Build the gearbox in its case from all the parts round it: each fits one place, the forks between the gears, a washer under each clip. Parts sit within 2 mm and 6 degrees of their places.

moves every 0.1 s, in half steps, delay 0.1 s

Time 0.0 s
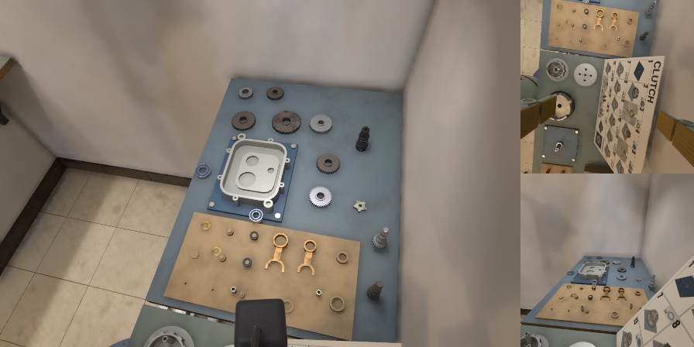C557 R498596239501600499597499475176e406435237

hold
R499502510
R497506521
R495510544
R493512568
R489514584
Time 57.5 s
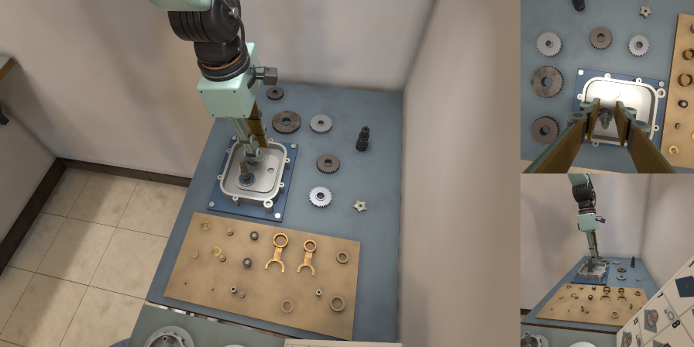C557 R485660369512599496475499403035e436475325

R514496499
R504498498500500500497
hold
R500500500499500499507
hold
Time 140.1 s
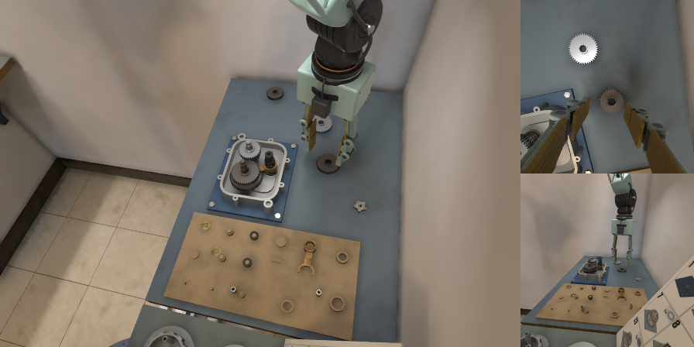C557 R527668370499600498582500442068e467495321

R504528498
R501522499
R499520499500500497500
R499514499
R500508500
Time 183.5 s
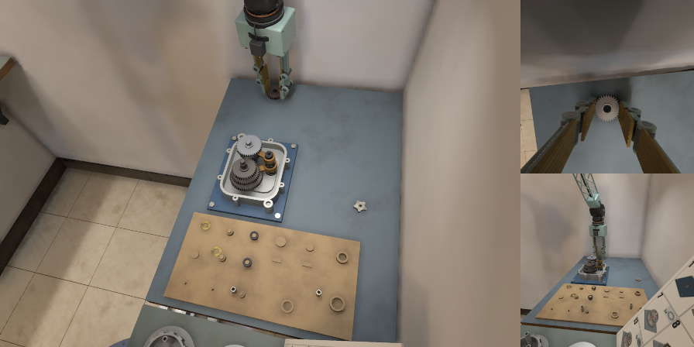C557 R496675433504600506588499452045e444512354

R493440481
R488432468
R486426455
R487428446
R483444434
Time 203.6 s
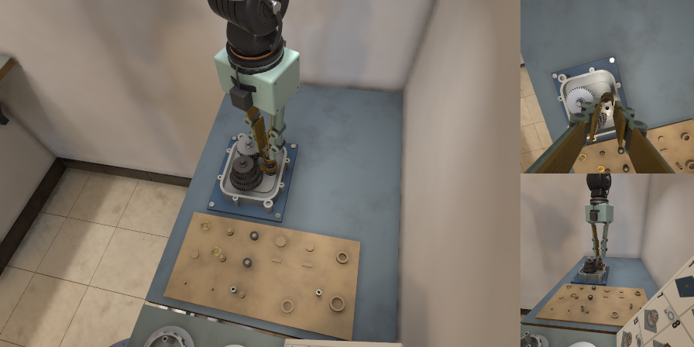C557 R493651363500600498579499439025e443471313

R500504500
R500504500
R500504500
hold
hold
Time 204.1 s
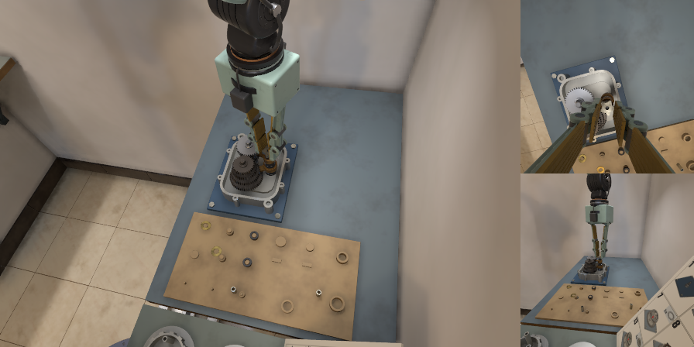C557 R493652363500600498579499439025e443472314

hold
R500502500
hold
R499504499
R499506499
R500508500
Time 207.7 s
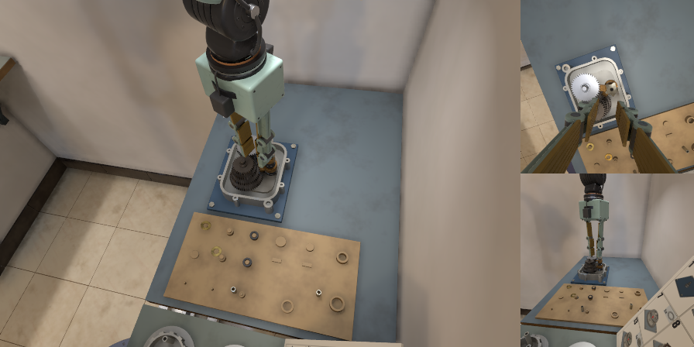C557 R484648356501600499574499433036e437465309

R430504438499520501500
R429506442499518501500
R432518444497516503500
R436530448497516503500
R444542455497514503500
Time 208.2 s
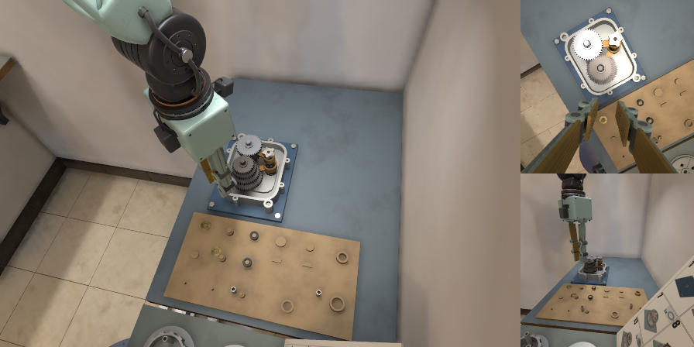C557 R465649340501600500561499421036e429458303

R450548460497510503500
R466550472497506503500
R479550484497504503500
R491548492
R499542499
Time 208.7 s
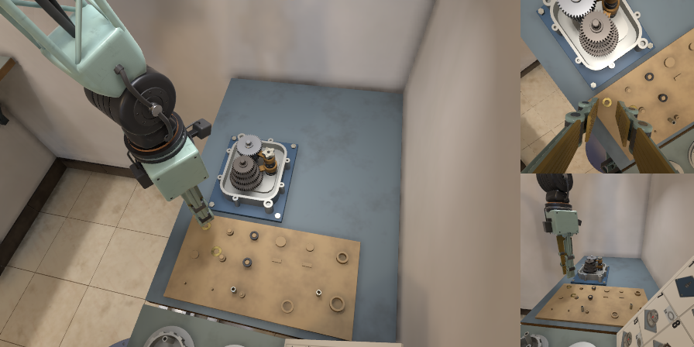C557 R454662331500600499554499416036e433463309

R503530500
R501520501
R500510500
hold
hold
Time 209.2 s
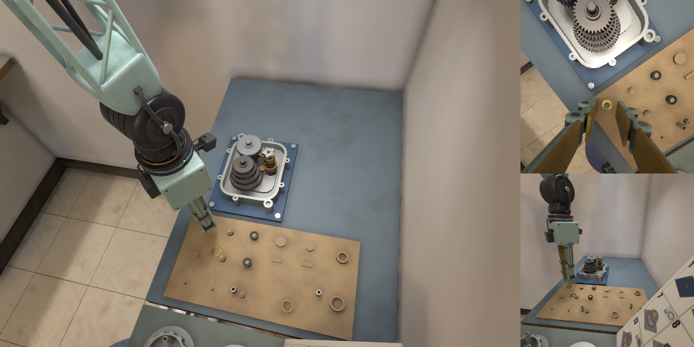C557 R454670331500600498554499416036e438469315

hold
R499502499499502501500
R499504499498504506500
R499508499495508509500
R500510500491510513500
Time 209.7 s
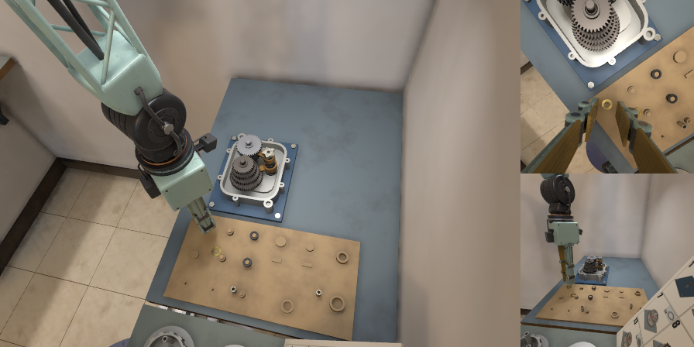C557 R454670330498600497553499415036e438470315

R499510501490510518500
R499510501491512519500
R500508500491512519500
R500508500493510517500
R501508501495508512500
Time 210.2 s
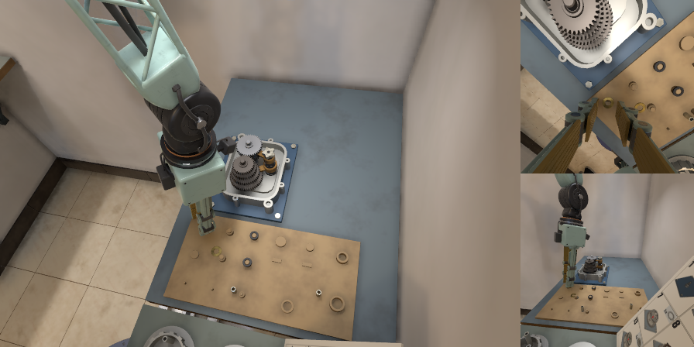C557 R453672330483598490544498410036e445475317

R500506500496506507500
hold
hold
hold
hold
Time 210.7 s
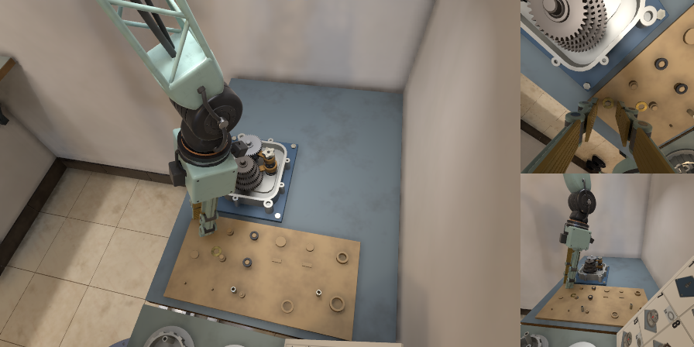C557 R453673330476596487540498408036e449478318

R501502499
R500504497
R499506499
R497508497
R497508497
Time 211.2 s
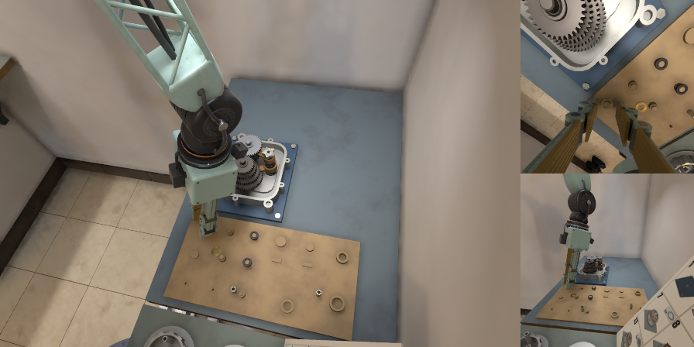C557 R453674330476596487540498408036e450479318

R497506497
hold
hold
hold
R500502500500500500494
R500502500500500500489
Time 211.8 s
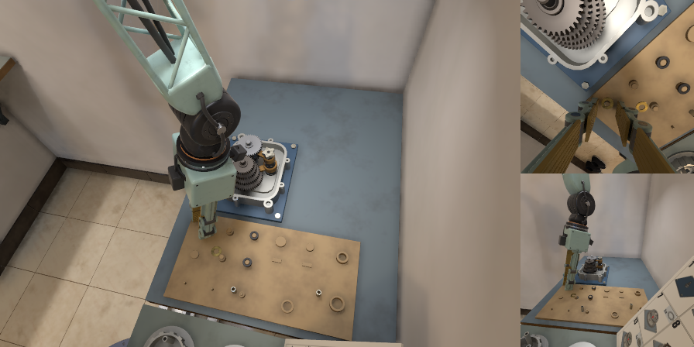C557 R453675330476596488540498408036e450480318

hold
R500504500
hold
R500502500500500500494
hold
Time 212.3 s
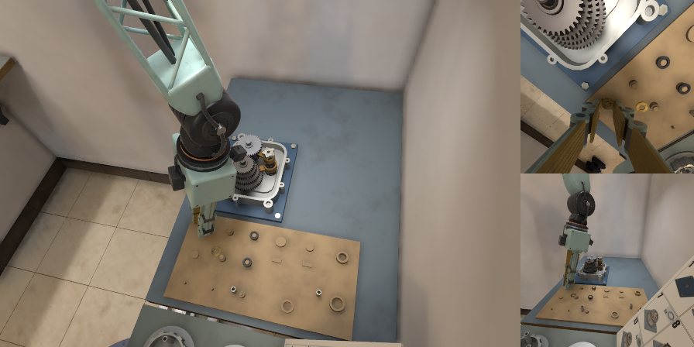C557 R453676330476596488540498408024e450480319

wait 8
R500498500
R500492500
R501480501
R505466507501498499500
R509450511502496494500
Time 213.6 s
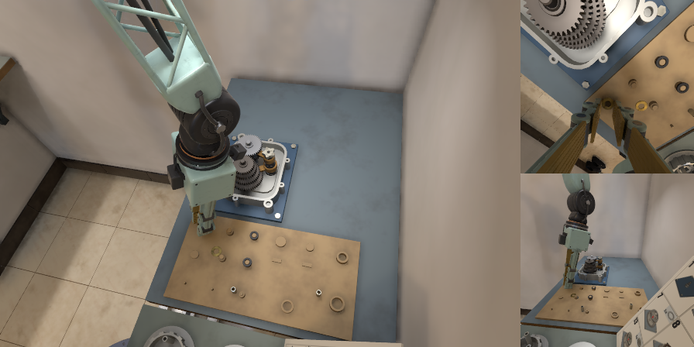C557 R453674330476596488540498408023e449478317

R514440518504494490500
R520430526506494487500
R527428532506492487500
R536440540508492485500
R544456550508492485500
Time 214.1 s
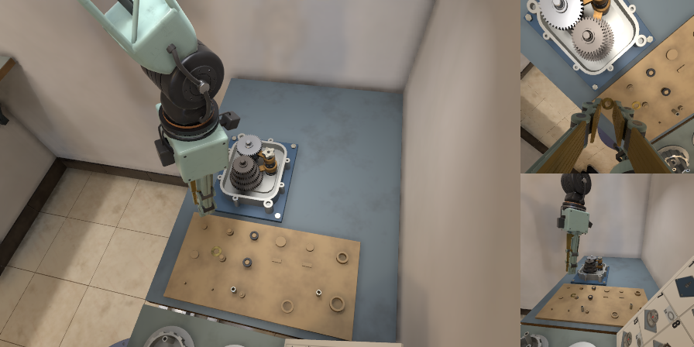C557 R457657335486599492545499411023e436465309

R548470554508492485500
R550476555508492485500
R548488554508494488500
R544498550
R535506542504500496500
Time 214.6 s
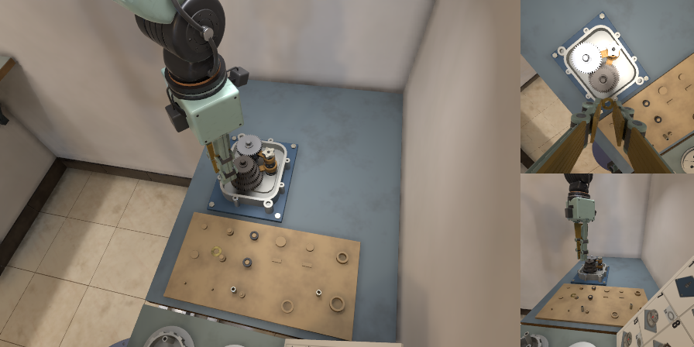C557 R470648349498600497551499414023e432462308

R525506533
R514506518
R506506508
hold
hold
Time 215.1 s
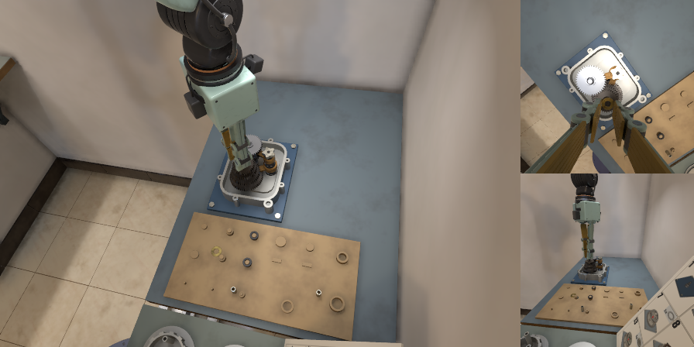C557 R476650357499600498551499414023e434465311

hold
hold
R500502500
R500504500
R500506500
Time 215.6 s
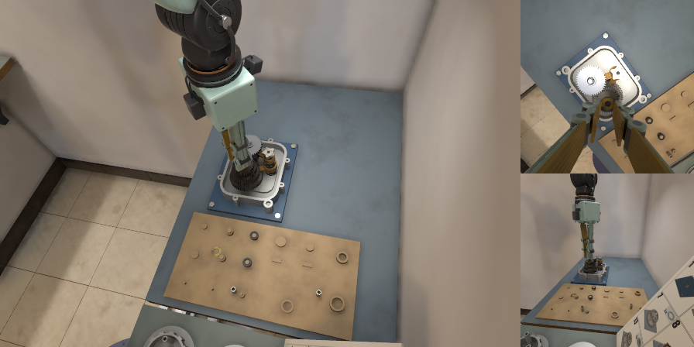C557 R476650356500600499551499414023e434465311

R499506501
R499506501
R497504500
hold
hold
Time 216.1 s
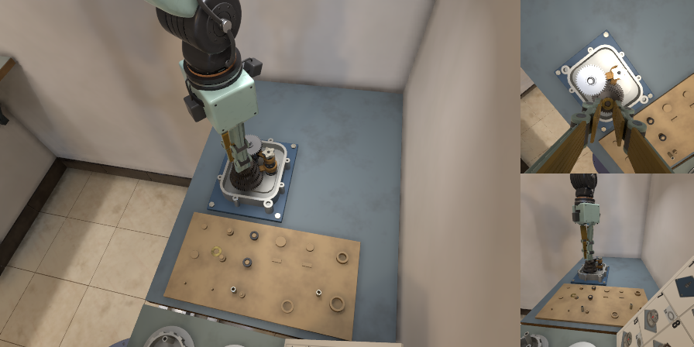C557 R476652357500600499551499414023e435466312

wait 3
R501500501
R503502503
hold
hold
R500502500
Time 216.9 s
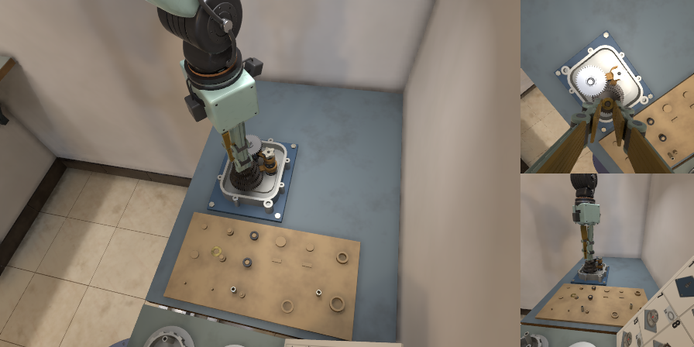C557 R476652357499600498551499414023e435466312

R500504500
R500504500
R500506500
hold
hold
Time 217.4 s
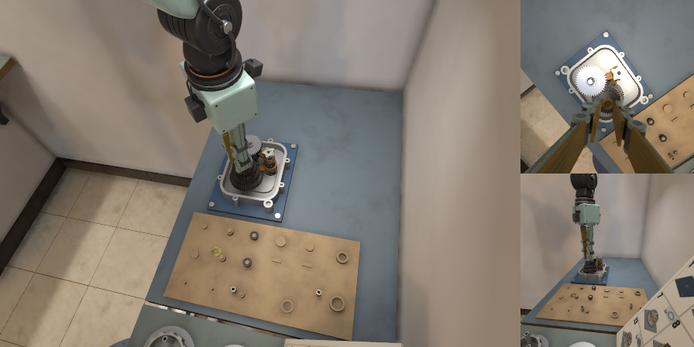C557 R476652357500600499551499414023e435466312

hold
R501500501
R501502501
R500504500
R500506500
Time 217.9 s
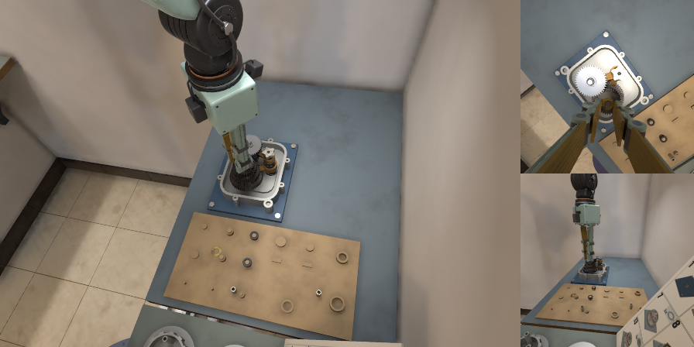C557 R476653357500600499551499414023e435467313

R500506500
R500506500
hold
hold
hold
hold
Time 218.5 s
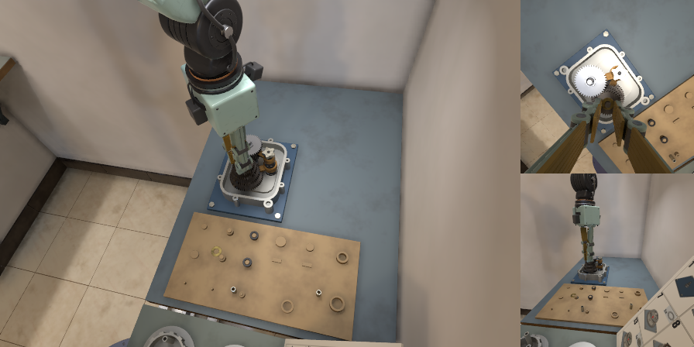C557 R476654357500600499551499414023e436467313

R500502500500500500515
R499500501
R499500501500500500513
hold
R500498500
R500488500
R500480500
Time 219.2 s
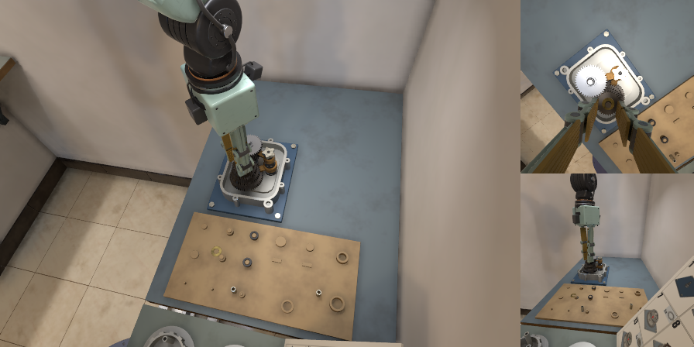C557 R476654357500600499551499414036e436467313

R501476499
R501480499
R500488500
hold
hold
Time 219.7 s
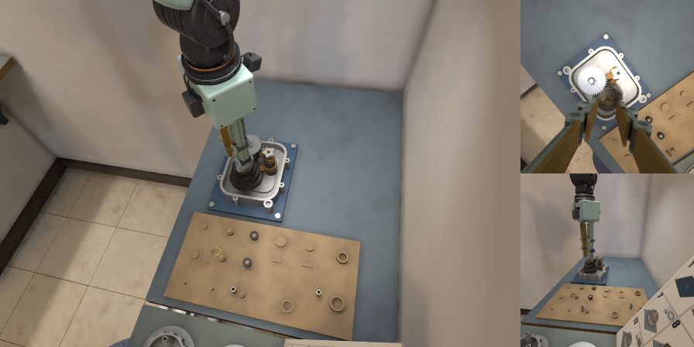C557 R476649357500600499551499414036e433464310

hold
R500500494500496500500
R497500489500490500500
R493498481500482500500
R491498474500474500500
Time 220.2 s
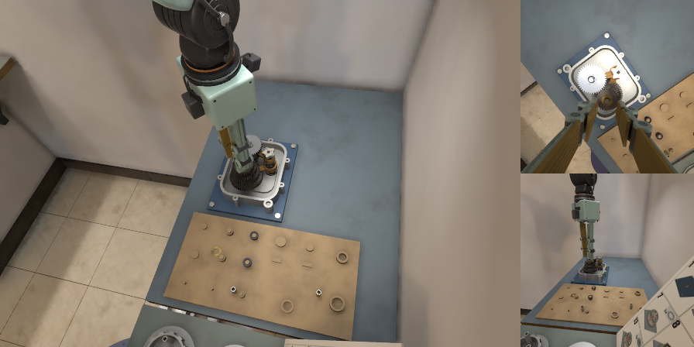C557 R476649356500600499554499416036e433464310

R490498469500470500500
R490500467500468500500
R491500468499468501500
R491500468499468501500
R490500469499468499500
